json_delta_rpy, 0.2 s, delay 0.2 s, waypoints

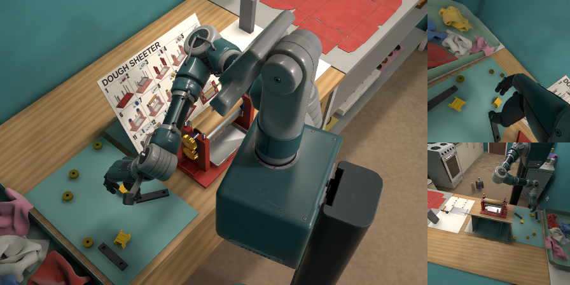R 437 -24 156, 4 0 -100, 100 -2 4, 46, tips 15 16 124, 24 77 125, 6 77 125, -10 40 66, -21 39 60. Base. Camera -39 460 1220, 25 -55 -80, -91 -41 0

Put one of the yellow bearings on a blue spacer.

{"arm": {"position": {"x": -12.5, "y": 64.8, "z": -46.1}, "rotation": {"roll": 0.0, "pitch": -0.5, "yaw": 0.0}, "thumb": {"thumb_x": 0.0, "thumb_y": -0.3, "thumb_z": 0.1}, "index": {"index_x": 0.0, "index_y": -0.2, "index_z": 0.0}, "middle": {"middle_x": 0.0, "middle_y": -0.5, "middle_z": -0.1}, "little": {"little_x": 0.2, "little_y": 0.1, "little_z": 0.1}}, "base": {"forward": -0.1, "left": -0.2, "turn_left": 0.0}}
